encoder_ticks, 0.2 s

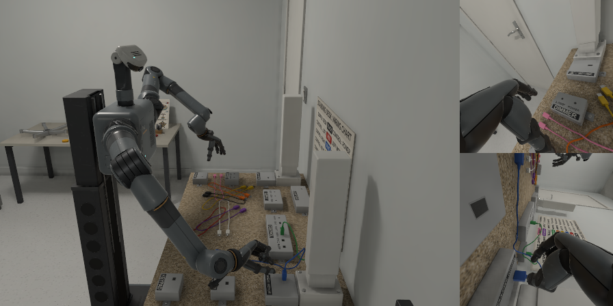R joints 61 84 -118 88 64 51 -42, 597 -426 85, 88 2 -47, 9 97 22, 11, tips 17 27 124, 25 66 125, 6 43 75, -13 40 66. L joints 59 123 -85 138 -132 58 -69, 370 412 148, 10 -6 -99, -56 -83 -1, 96, tips 17 13 122, 29 -106 123, 6 -107 125, -18 -107 121. Torso joints 646. Base. Camera 497 -1399 808, -3 94 -34, 100 3 0
2744,3001,710,3048,2776,2626,1565,11,17,27,124,25,66,125,6,43,75,-13,40,66,2725,3444,1086,3619,552,2705,1260,96,17,13,122,29,-106,123,6,-107,125,-18,-107,121,646,0,0,2048

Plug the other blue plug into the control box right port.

2810,3074,688,3139,2714,2521,1664,11,17,27,124,25,66,125,6,44,74,-13,41,66,2725,3443,1086,3618,552,2705,1260,96,17,13,122,29,-106,123,6,-107,125,-18,-107,121,646,0,0,2048
